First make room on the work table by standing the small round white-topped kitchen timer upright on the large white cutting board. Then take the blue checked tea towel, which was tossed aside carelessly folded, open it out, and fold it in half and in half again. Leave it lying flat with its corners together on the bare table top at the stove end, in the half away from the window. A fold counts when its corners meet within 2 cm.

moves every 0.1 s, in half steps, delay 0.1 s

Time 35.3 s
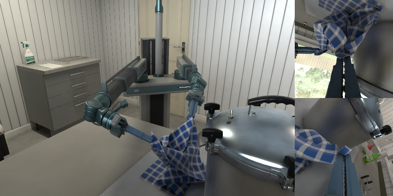C520 R506588396589519460486426434002e454575448 L551591457469525408589541481003e569575539

R516428443493502469500 L542414519464502516500
R516430445493500469500 L540416518466504516500
R513440455495500475500 L532428516470504513500
R511456473496500481500 L523446513479502510500
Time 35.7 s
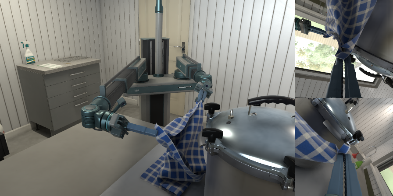C520 R509576385591500459472428437002e455575436 L560576461466500406584545470003e577575544

R507474489 L511468507487502507500
R502488498498502496500 L502486504
hold
hold
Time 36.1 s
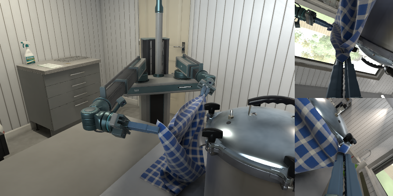C520 R510574384591497459469428438002e456575435 L560574461465497406583546468003e579575545

hold
hold
R500494502 L502494502
R500490502 L502490502
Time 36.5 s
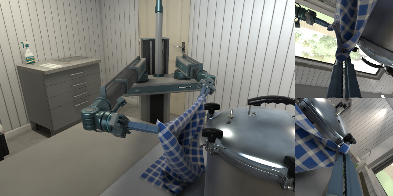C520 R510574384591496459469428438002e456575435 L560573461465496406583546467003e579575545

R502484502500500500500e500488498 L500484502e500488500
R502476502e500480498 L500478504e498480500
R502470502e500474498 L502472504e500474500
R500462502e500466498 L502464502e500466500
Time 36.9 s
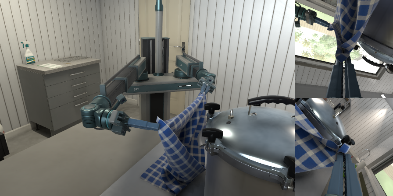C520 R510570384591496459469428438002e456572435 L560570461465496406583546467003e579572545

R500456502e498462498 L500458502e500462498
R500452502e500460498 L500452502e498460500
R500446502e500458498 L502446502e500458500
R500440502e500456498 L502442502e500456500
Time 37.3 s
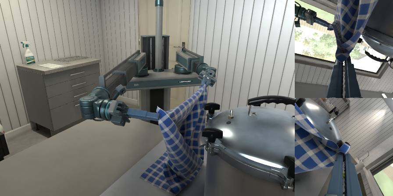C520 R510559384591495459468428438002e456562435 L560559461465496406583546467003e579562545

R502444504e500456498 L502444504e500456500
R502448504e500458498 L500448504e498458500
R502446502e500458498 L500448502e498458500
R500446502e500458496 L502448502e500458498
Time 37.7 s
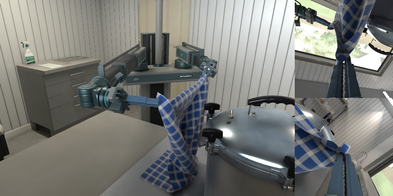C520 R510549384591495459468428438002e456552435 L560548461465495406583546467003e579552545

R500448502e500458498 L502448502e500458500
R500448502e500458498 L502450504e500458500
R500448502e500458498 L500450504e498458500
R502448502e500458498 L500450502e498458500
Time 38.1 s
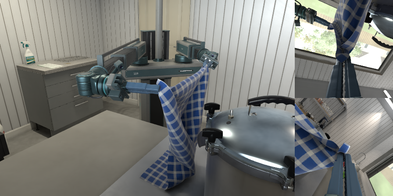C520 R510539384591495459468428438002e456542435 L560538461465495406583546467003e579542545

R502448502e500458498 L502448502e500458498
R502448502e500458498 L502448502e500458500
R500446502e500458498 L502448504e500458500
R500446502e500458498 L500448504e498458500
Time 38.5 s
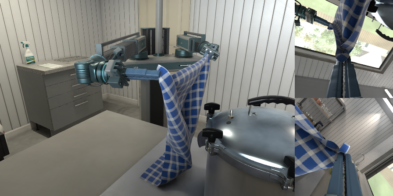C520 R510529384591495459468428438002e456532435 L560528461465495406583546467003e579532545

R500446504e500458498 L500446502e498458500
R500448504e500458498 L502450502e500458498
R502448502e500458498 L502450504e500458500
R502448502e500456496 L502448504e500456500
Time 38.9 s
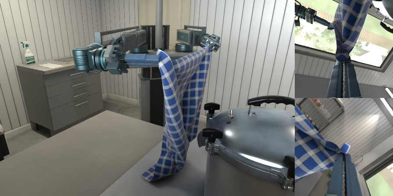C520 R510520384591495459468428438003e456522435 L560520461465495406583546467003e579522545

R502448502e500458498 L500448502e498458498
R500446502e500458498 L500448502e498458498
R500448502e500458498 L502448504e500458500
R500448504e500458498 L502450504e500458500
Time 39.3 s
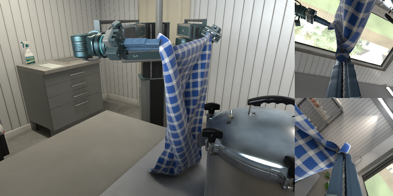C520 R510509384591495459468428438003e456512435 L560508461465495406583546467003e579512545

R502446504e500458498 L502448502e500458498
R502446502e500456498 L502448502e498456498
R502446502e500458496 L502448504e500458500
R500448502e500458498 L500448504e498458500
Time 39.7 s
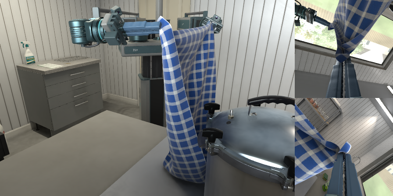C520 R510500384591495459468428438002e456502435 L560500461465495406583546467003e579502545

R500448504e500458498 L500448502e498458498
R500448504e500458498 L502450502e500458498
R502448502e500458498 L502450504e500458500
R502448502e500458496 L502448504e500458500
